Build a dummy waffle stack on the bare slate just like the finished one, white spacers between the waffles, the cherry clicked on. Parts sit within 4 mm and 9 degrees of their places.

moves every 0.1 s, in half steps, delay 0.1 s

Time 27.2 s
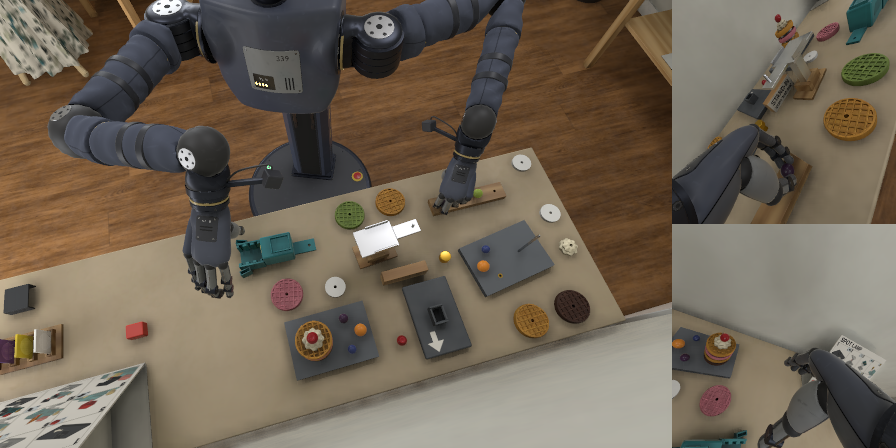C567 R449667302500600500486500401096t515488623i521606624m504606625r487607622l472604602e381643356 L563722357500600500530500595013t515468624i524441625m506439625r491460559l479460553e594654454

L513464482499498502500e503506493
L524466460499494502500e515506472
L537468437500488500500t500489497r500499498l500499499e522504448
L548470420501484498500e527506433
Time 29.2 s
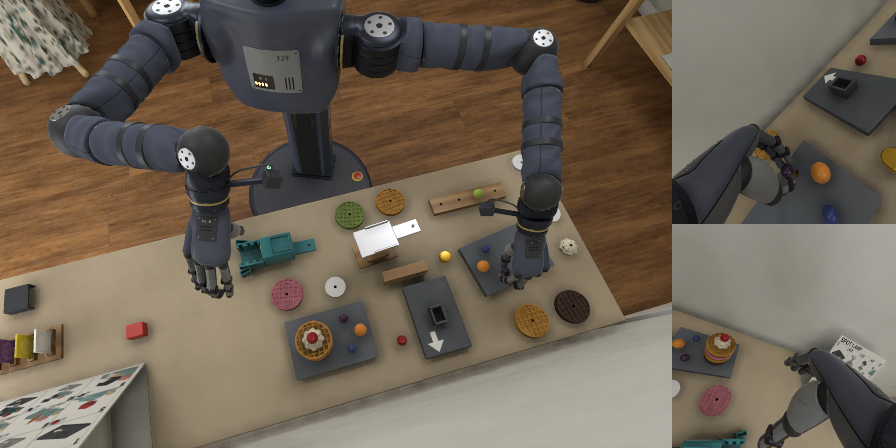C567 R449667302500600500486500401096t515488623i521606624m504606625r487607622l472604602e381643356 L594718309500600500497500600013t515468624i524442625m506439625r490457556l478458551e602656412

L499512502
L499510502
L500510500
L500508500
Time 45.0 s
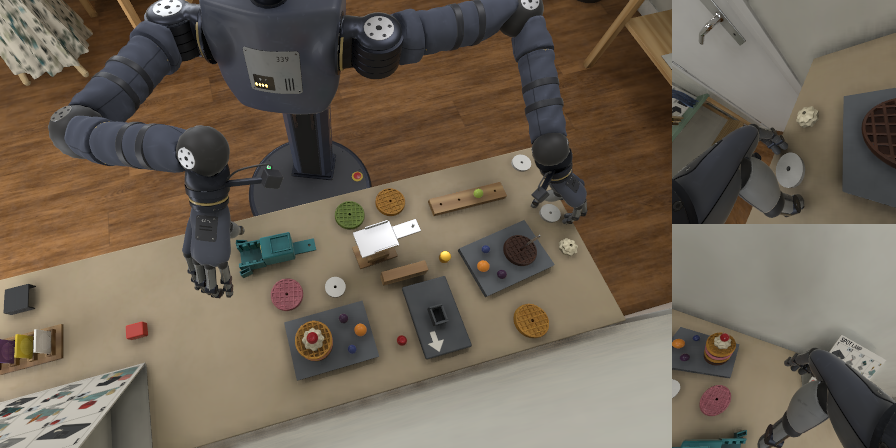C567 R449667302500600500486500401096t515488623i521606624m504606625r487607622l472604602e381643356 L634728351500600500412500547068t515494624i524412625m506412625r490460566l479461560e600655439

Lt500492500i500508500m500508500
Lt500488500i500512500m500512500
Lt500488500i500512500m500512500
Lt500499500i500501500m500501500
Lt500497500i500501500m500501500r500500498l500500498
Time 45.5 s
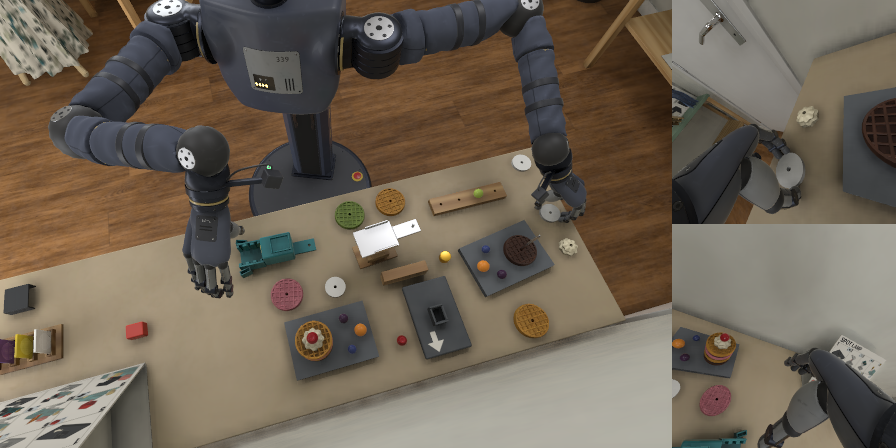C567 R449667302500600500486500401096t515488623i521606624m504606625r487607622l472604602e381643356 L634728351500600500411500547048t515485625i524422626m506421625r490460566l478461560e600655439

Lr500500497
Lt500496500i500502500m500502500l501500497
Lt500496500i500503500m500502500r500500497
Li500504500m500502500l501499498
Lt500496500m500502500r500499498l500499498
Lt500495499m500502500r500499498
L496492499500502500500e500506504
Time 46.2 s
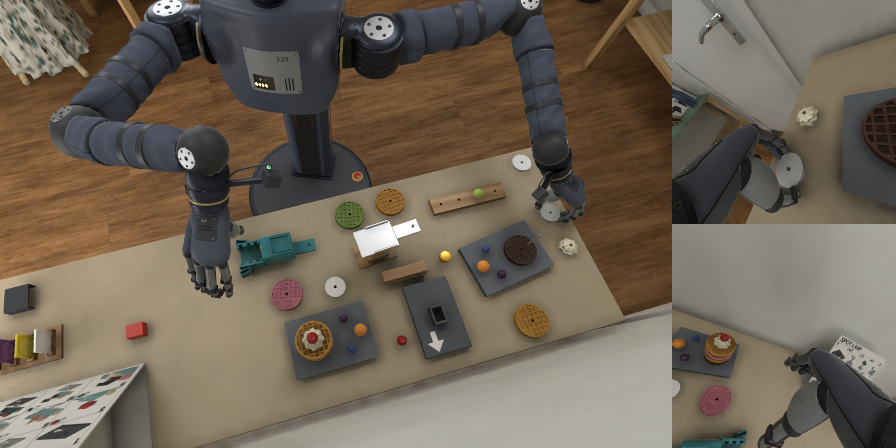C567 R449666302500600500486500401096t515488623i521606624m504606625r487607622l472604602e381643356 L634728351500600500411500546045t515483625i524423626m506423625r490460562l479460556e600655439

L491474495i499505499m500502500e499506508
L475450486500506500500
L452434475500510500500
L439426464500512500500
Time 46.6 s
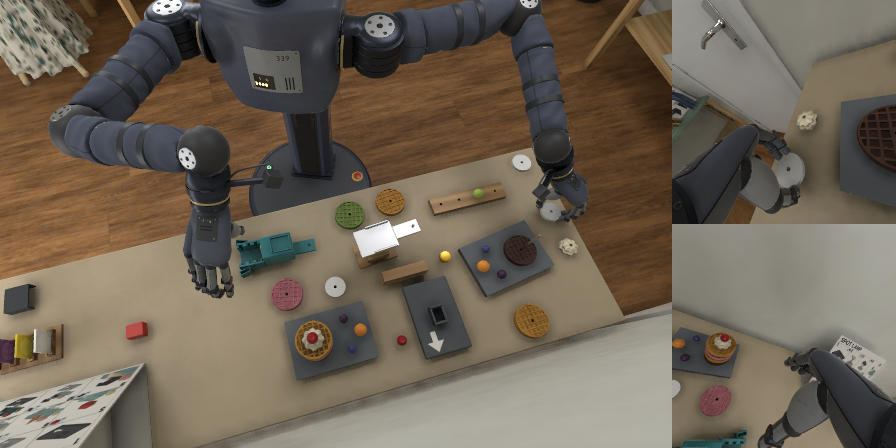C567 R449666302500600500486500401096t515488623i521606624m504606625r487607622l472604602e381643356 L632723350499600500412500548044t515483624i524424625m506424625r490459560l479460555e599655440

L438424455500514500500
L442426450500516500500
L446428445500516500500e509506459
L449430442500516500500e509508448
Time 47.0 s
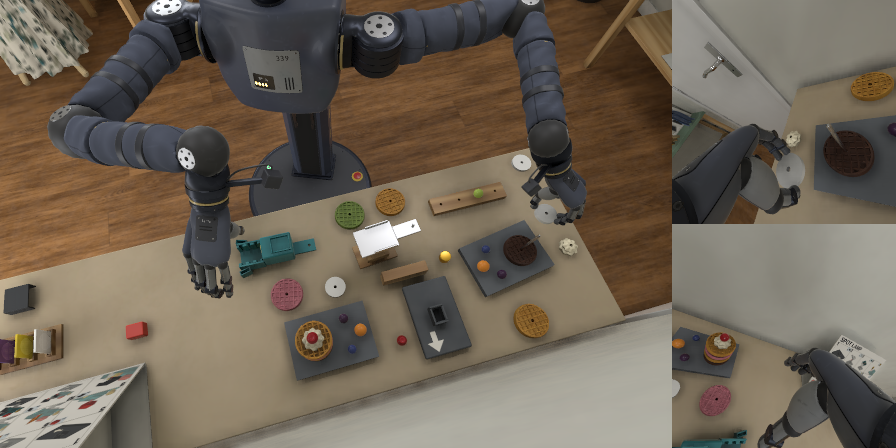C567 R449667302500600500486500401096t515488623i521606624m504606625r487607622l472604602e381643356 L619707341500600500418500557044t515483624i524424625m506424625r490459560l479460555e600654437

L452430439500516500500
L460446446502514501500
L474470456500510500500
L487494472499506502500
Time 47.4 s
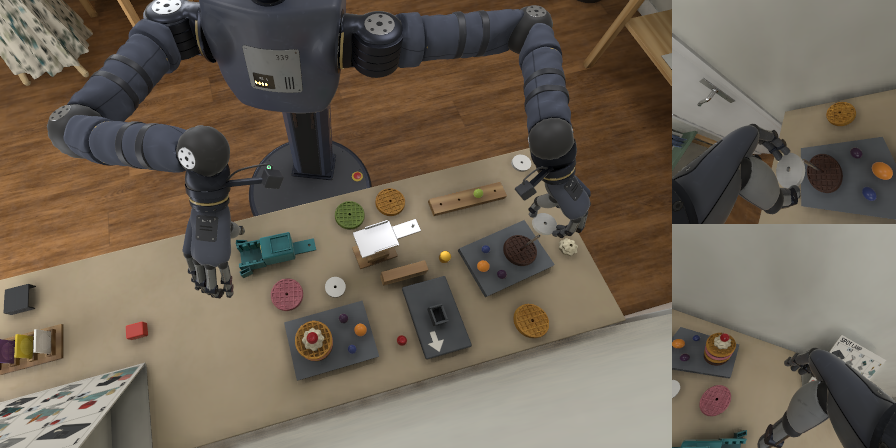C567 R449667302500600500486500401096t515488623i521606624m504606625r487607622l472604602e381643356 L609693329500600500425500566044t515483624i524424625m506424625r490459560l479460555e602655425

L495514490
L500518500
hold
hold
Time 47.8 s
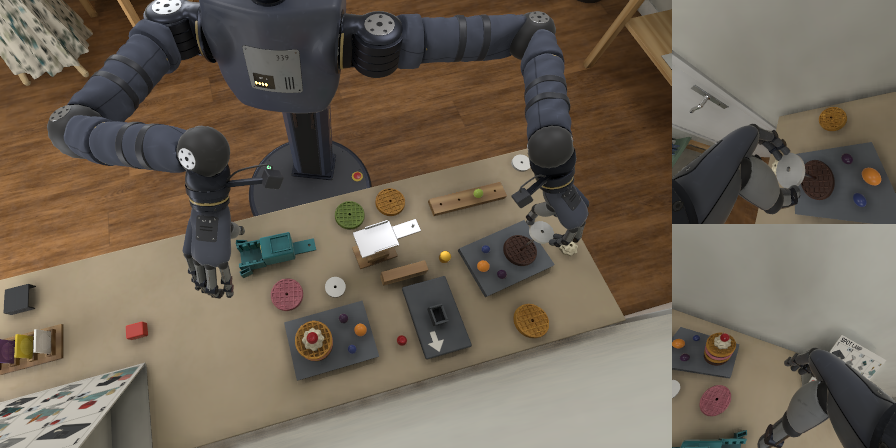C567 R449667302500600500486500401096t515488623i521606624m504606625r487607622l472604602e381643356 L608694325499600500427499568044t515483624i524424625m506424625r490459560l479460555e602655422

L498500499
hold
L501502498
L501502496t502494500i500503500
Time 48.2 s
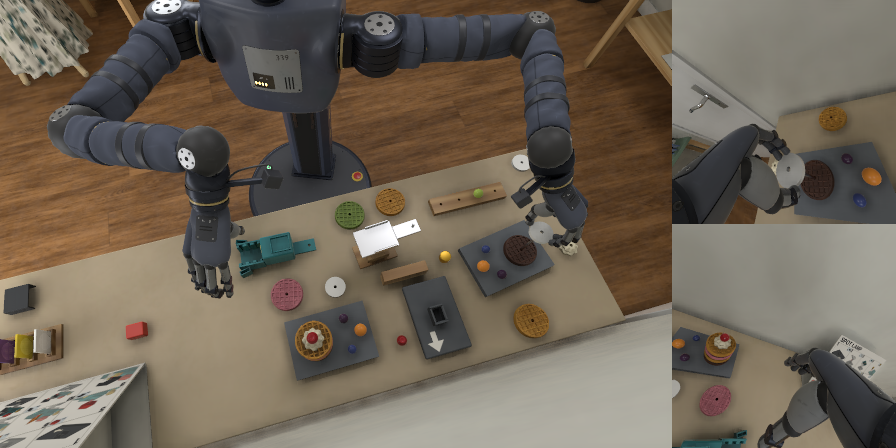C567 R449667302500600500486500401096t515488623i521606624m504606625r487607622l472604602e381643356 L608694325499600500427499568044t515483624i524424625m506424625r490459560l479460555e602655422

L501504496
L501502498
hold
hold
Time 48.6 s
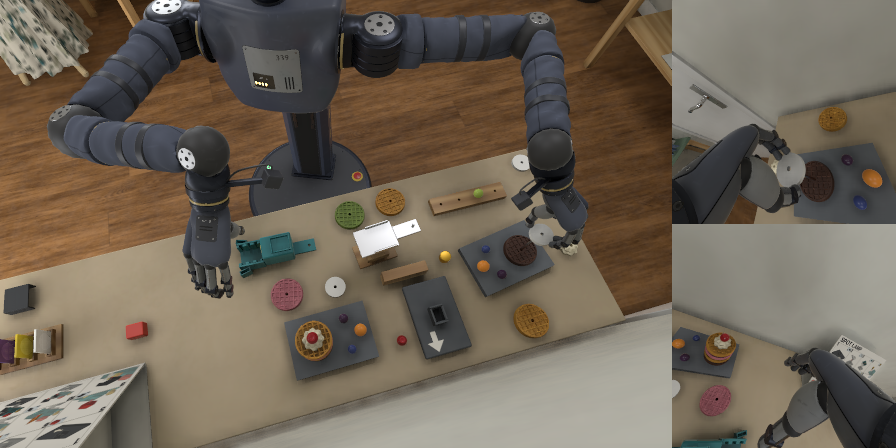C567 R449667302500600500486500401096t515488623i521606624m504606625r487607622l472604602e381643356 L608695324499600500427499568044t516483625i524423626m506424625r490459560l479460555e602655421

L500502500t499495499m500502499
L499506502
L499510502
L501510503
hold
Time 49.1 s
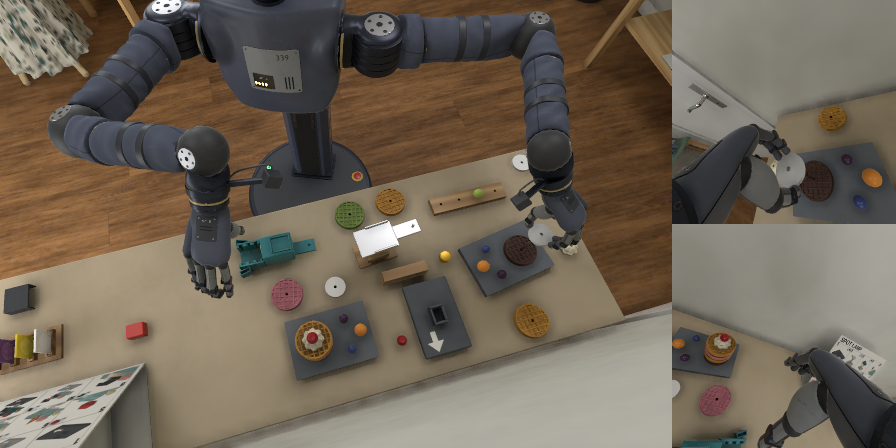C567 R449667302500600500486500401096t515488623i521606624m504606625r487607622l472604602e381643356 L608696324499600500427499568044t515483624i524424626m506424625r490459560l479460555e602654422

L500502500
hold
hold
L498514499
L498530499
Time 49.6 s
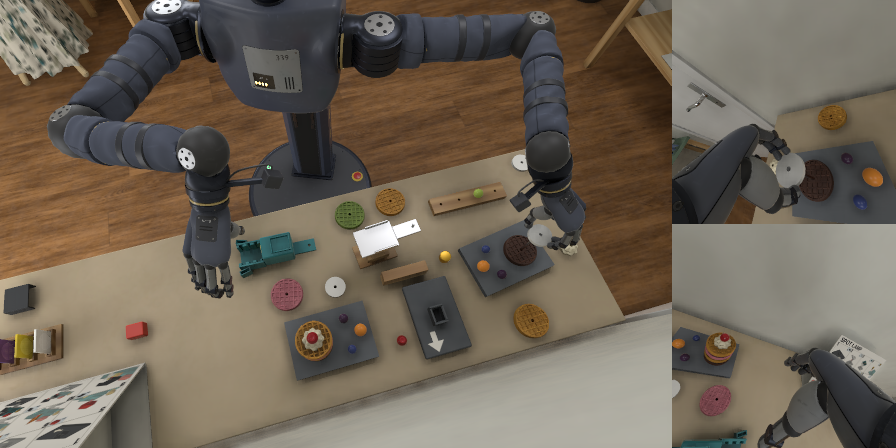C567 R449667302500600500486500401096t515488623i521606624m504606625r487607622l472604602e381643356 L608697325499600500427499568044t515483624i524424626m506424625r490459560l479460555e602654422

L500544500
L500552500
L500558500
L498558499
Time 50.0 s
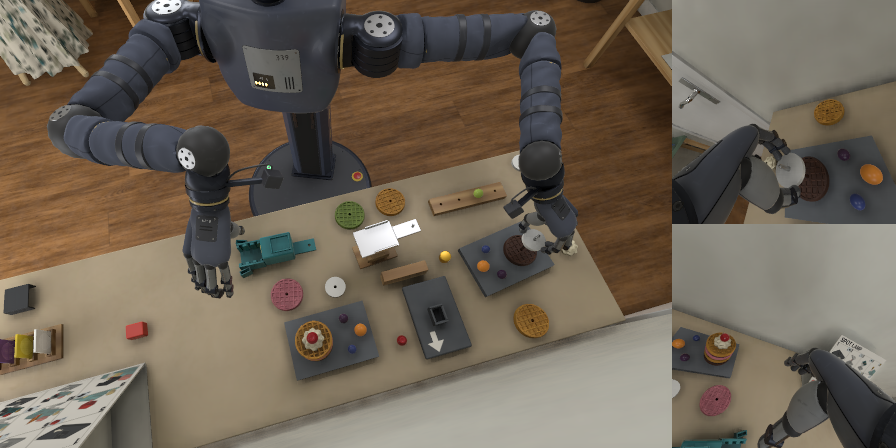C567 R449667302500600500486500401096t515488623i521606624m504606625r487607622l472604602e381643356 L608706324499600500427499568044t515483624i524424626m506424625r490459560l479460555e602654422

L500552500e500506494
L501544498
L500532500
L500520500t501496500i500502500m500501500
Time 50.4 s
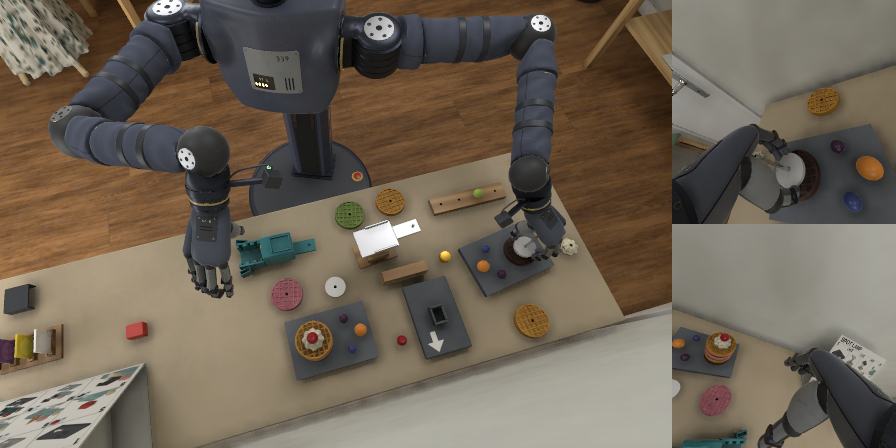C567 R449667302500600500486500401096t515488623i521606624m504606625r487607622l472604602e381643356 L608717324499600500427499568044t514483624i524424626m506424625r490459560l479460555e602655420

L498510499t500498500i500501500
Lt500501500i500499500m500499500
Lt500502500i500497500m500497500
Lt500503500i500496500m500496500
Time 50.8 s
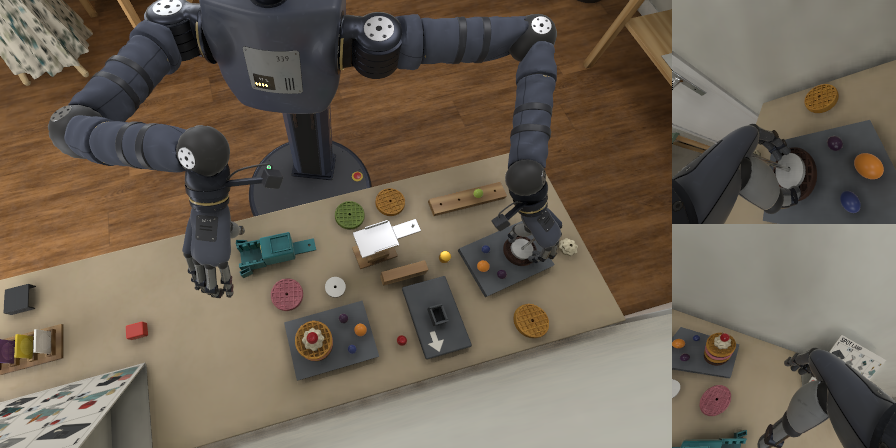C567 R449666302500600500486500401096t515488623i521606624m504606625r487607622l472604602e381643356 L608720324499600500427499568045t514484624i524424626m506424625r490459560l479460555e602655420

Lt500504500i500495500m500495500
Lt500507500i500490500m500492500r500500502l500500502
Lt501506500i500490499r500501504l500501503
Li500492499r500501504l500502503
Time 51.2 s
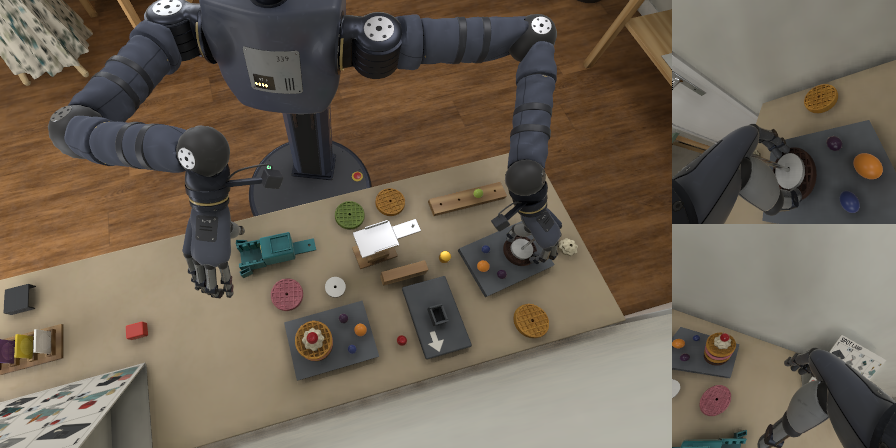C567 R449667302500600500486500401096t515488623i521606624m504606625r487607622l472604602e381643356 L608720324499600500427499568056t514489624i524418626m506418625r490459561l479460555e602655420

Li500499500r500500502l500501503
Li500502501r500500502
hold
Li500502500
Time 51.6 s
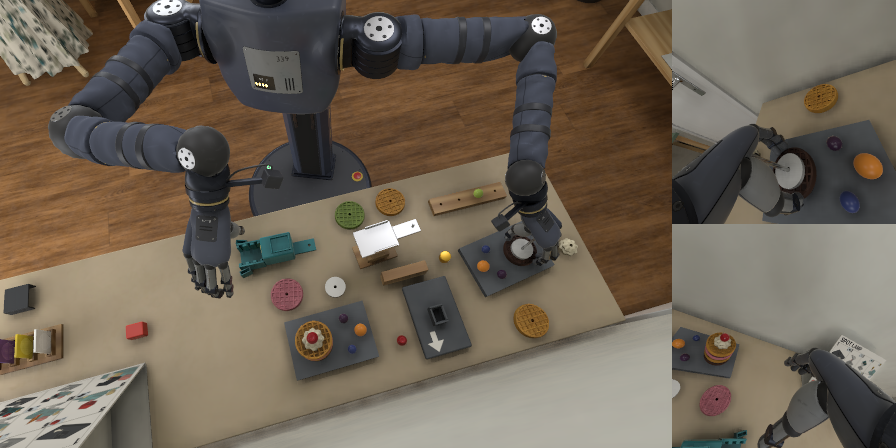C567 R449667302500600500486500401096t515488623i521606624m504606625r487607622l472604602e381643356 L608720324499600500427499568065t515492624i524412625m506414625r490460565l478461559e602655420

hold
hold
L501476503
L501450503
L501420503
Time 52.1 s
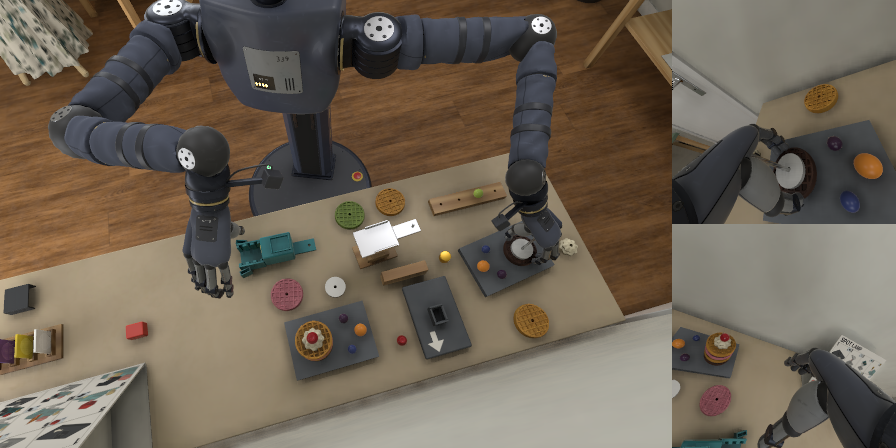C567 R449667302500600500486500401096t515488623i521606624m504606625r487607622l472604602e381643356 L608718324499600500427499568064t515493624i524414625m506414625r490460566l478461559e602654420

L501406498t500502500i500498500m500498500
L499412485
L498436467500498500500t500504500i500496500m500496500
L498480437501496498500t500505500i500495500m500495500
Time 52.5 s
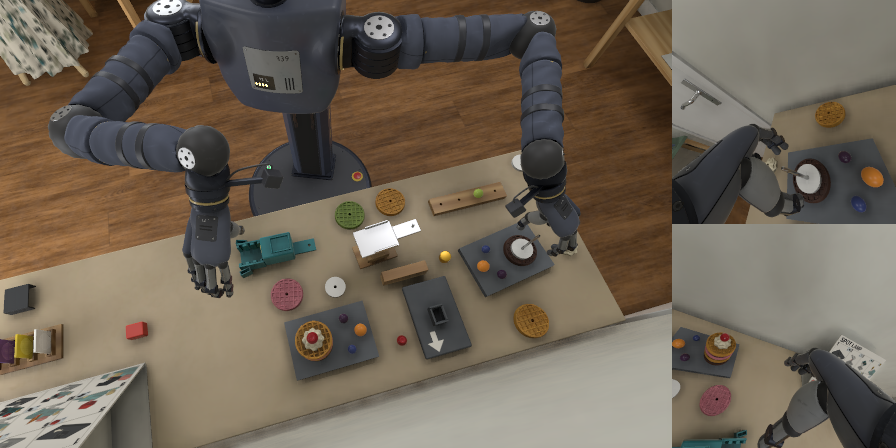C567 R449666302500600500486500401096t515488623i521606624m504606625r487607622l472604602e381643356 L608700323499600500427500568066t515494624i524413625m506413625r490460566l478461559e602654421

L498520414501496498500
L498542403500494500500t500507500i500493500m500493500
L500546404500494500500t500504500i500496500m500496500
L500544404498494499500t500508500i500492500m500492500e475508403
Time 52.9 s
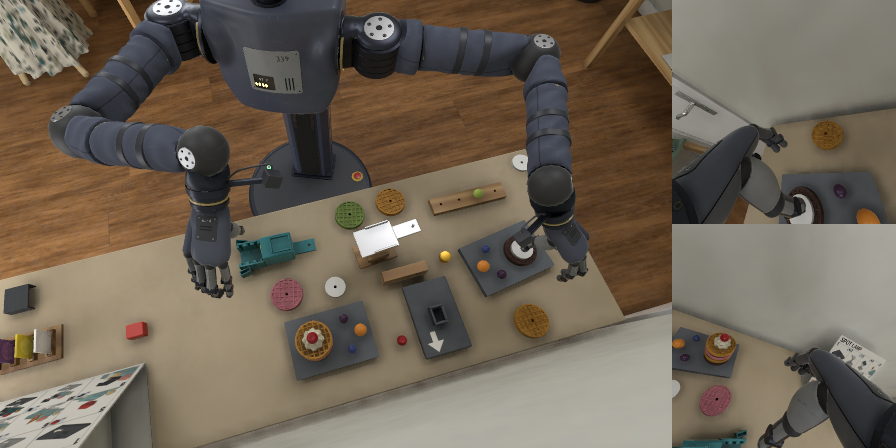C567 R449667302500600500486500401096t515488623i521606624m504606625r487607622l472604602e381643356 L608701307499600500424499565078t515499625i524407626m506407625r490460566l478461559e601655404

L502544405498494499500t500504500i500496500m500496500e470506405
L502548417499494497500t500507499i500493499m500492500e467508413
L500550432499496497500
L500546460
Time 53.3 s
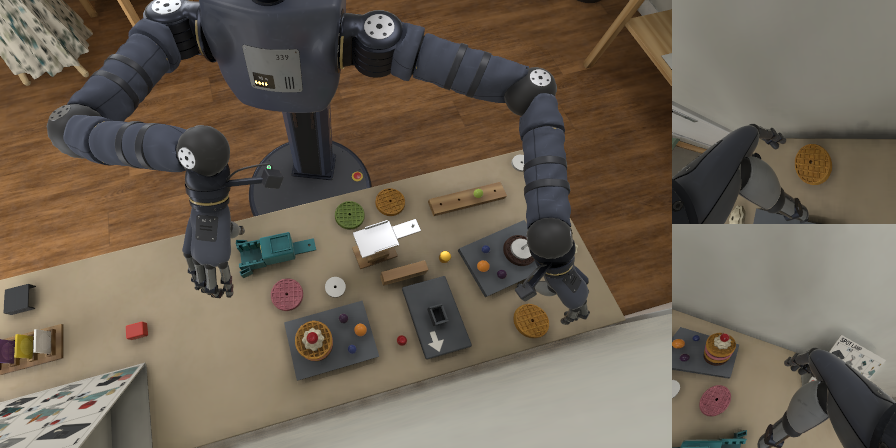C567 R449667302500600500486500401096t515488623i521606624m504606625r487607622l472604602e381643356 L608711288499600501422499562092t515507624i524399625m507399625r490460566l478461559e595657384

L501538485
L502520501
L501506503
hold
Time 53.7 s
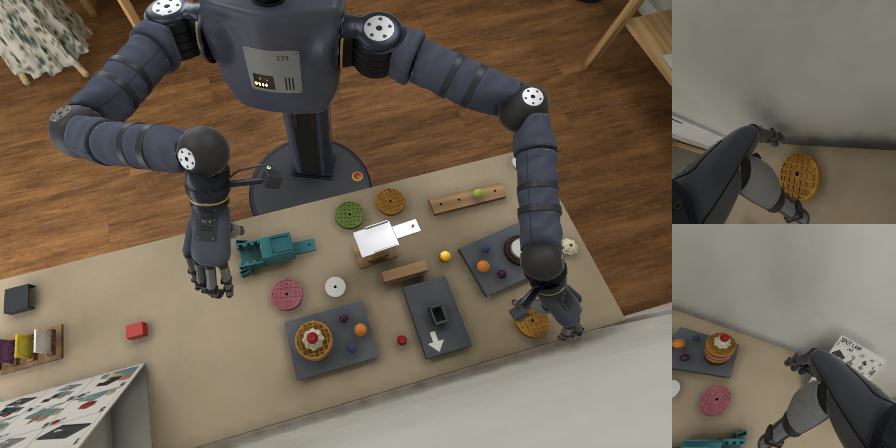C567 R449666302500600500486500401096t515488623i521606624m504606625r487607622l472604602e381643356 L608719282500600500421499561096t515510624i524396625m507396625r490460566l478461559e592659378

hold
L499522504
L498540506
L497542503
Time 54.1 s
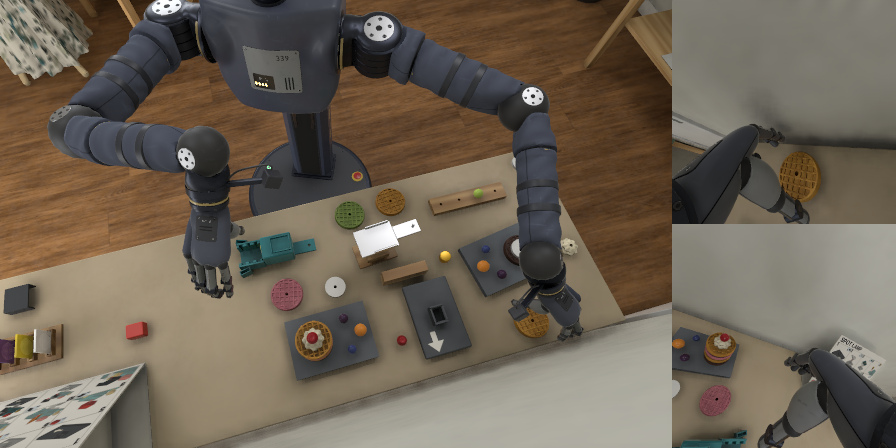C567 R449667302500600500486500401096t515488623i521606624m504606625r487607622l472604602e381643356 L608720282500600500421500562096t515510624i524396625m507395625r490460566l478461559e592660378

L500532500
L500518500
hold
hold
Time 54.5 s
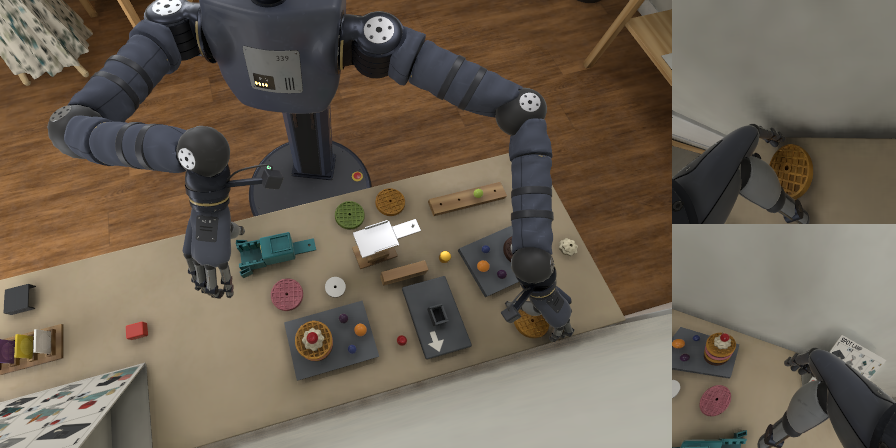C567 R449667302500600500486500401096t515488623i521606624m504606625r487607622l472604602e381643356 L608728283500600500421500562096t515510624i524396625m507395625r490460566l478461559e591662378

Lt500494501i500506501m500505500
Lt500486501i500514501m500513501
Li500514500m500513500
Lt500490500i500511500m500512500
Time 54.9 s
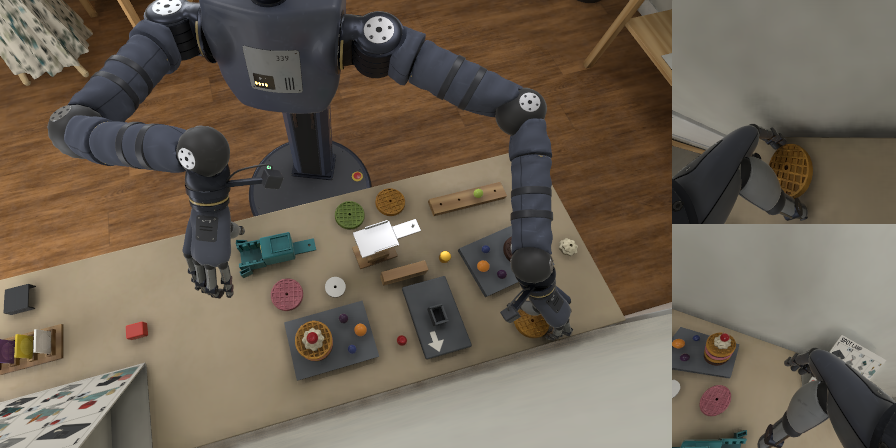C567 R449667302500600500486500401096t515488623i521606624m504606625r487607622l472604602e381643356 L608728283500600500421500562081t515501625i524406626m507404626r490460566l478461559e591662378

Lt500499500i500499500m500501500
Lt500494501i499501501m500501500r500500498l500500499
Lt501488501i499504501m500503500r500500497l501500497
Lt501488500i499506500
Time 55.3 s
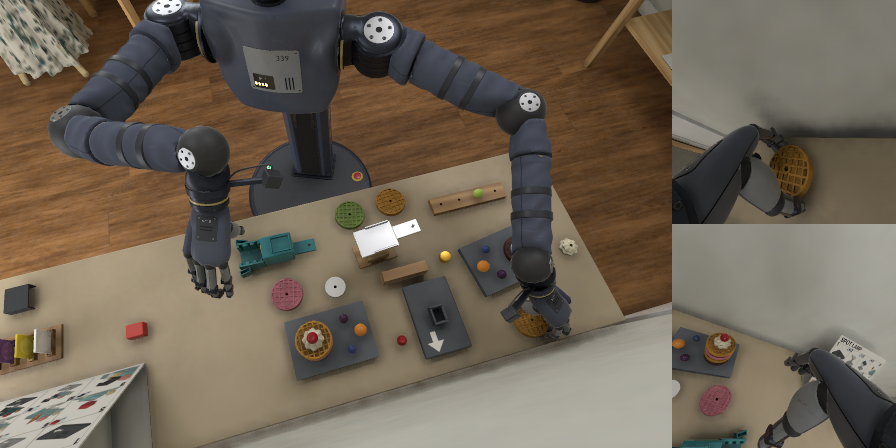C567 R449667302500600500486500401096t515488623i521606624m504606625r487607622l472604602e381643356 L608728283500600500421500562073t515497625i524408626m507409625r490460565l478461559e591662378

Lt501488500i499508500m500506500r500500497l501499497
Lt500489500m500507500r500500497l501499498
Lt500488500i499509500m500508499l500500498
Lm500507499r500500497l500500498
Li500508500l500500498
L499496502
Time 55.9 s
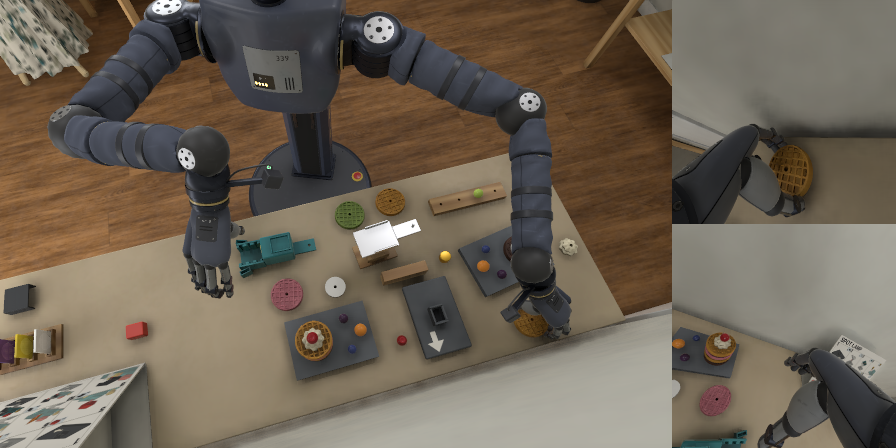C567 R449667302500600500486500401096t515488623i521606624m504606625r487607622l472604602e381643356 L608728283500600500421500562071t515496625i524410626m506411625r490460560l479460554e591662378

L499478508t500486500m500505500r500499498l500499498
L499456519500498500500
L499432542
L497416563500496500500r499499499l500499499
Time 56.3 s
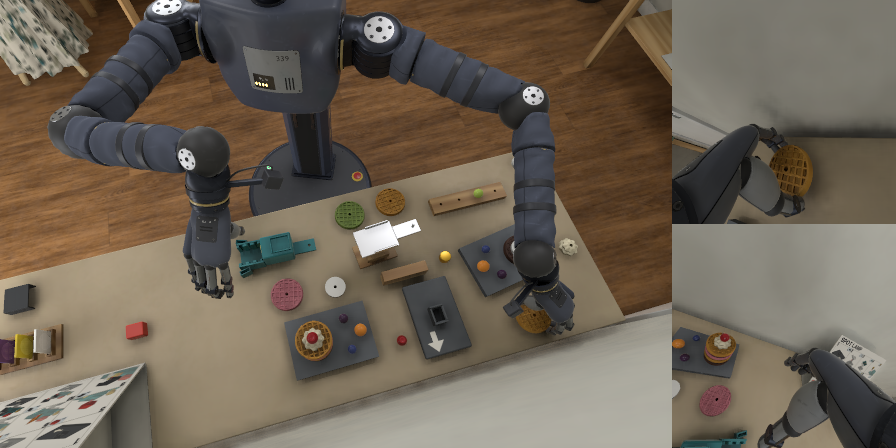C567 R449667302500600500486500401096t515488623i521606624m504606625r487607622l472604602e381643356 L608722286500600500421500561071t515496625i524410625m506410625r490459557l479459552e593661380

L496412571
L496416571500496500500
L498422574502496501500r500499499
L497428580501496503500
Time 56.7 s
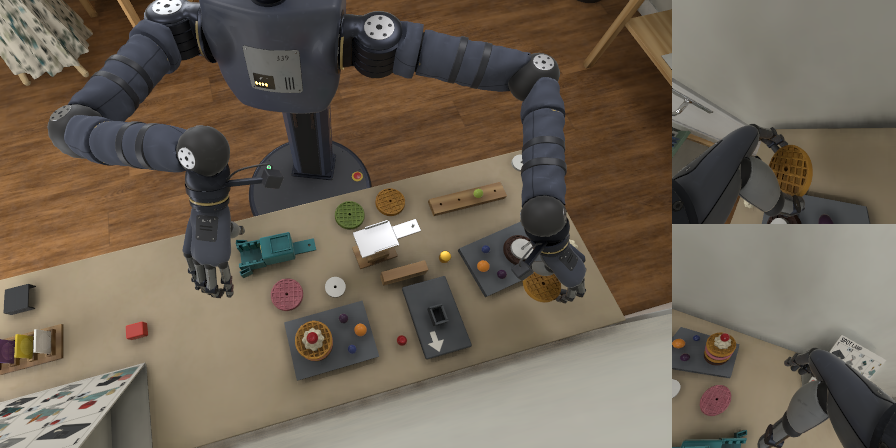C567 R449666302500600500486500401096t515488623i521606624m504606625r487607622l472604602e381643356 L607704301501600499419501559071t515496625i524410625m506410625r490458557l478458551e599656394

L501434588501494503500
L502444591502494501500
L502468578502494501500e508504563
L504496557e504508551
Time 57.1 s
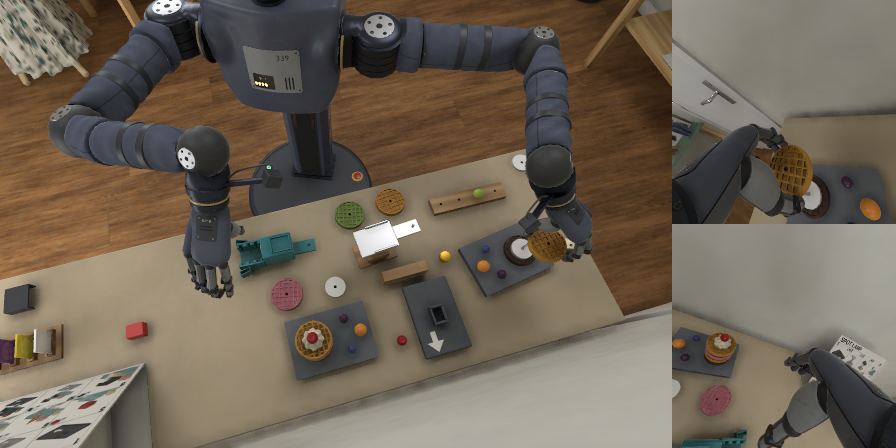C567 R449666302500600500486500401096t515488623i521606624m504606625r487607622l472604602e381643356 L607691319500600499417501555071t515496625i524410625m506410625r490458556l478458551e602654410

L501516530
L499522508
L498516499
Lt502487500r500499500
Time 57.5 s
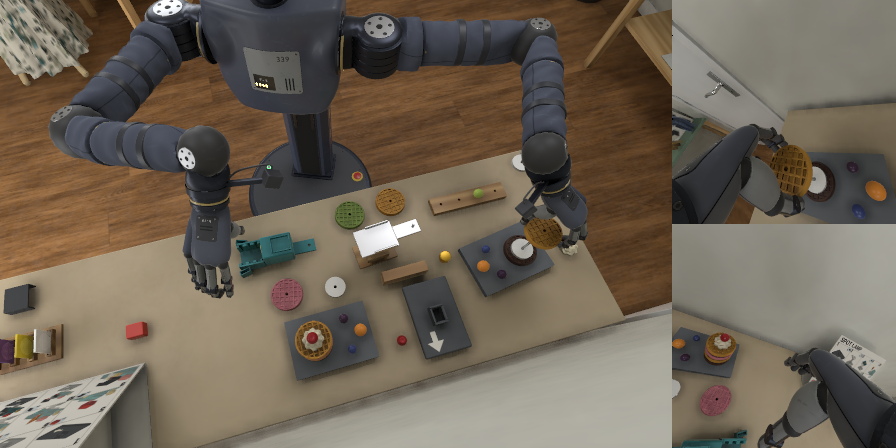C567 R449666302500600500486500401096t515488623i521606624m504606625r487607622l472604602e381643356 L608694324500600500416500555071t515496625i524410625m506410625r490458556l478458551e602655418

hold
hold
L502504501
L502508501
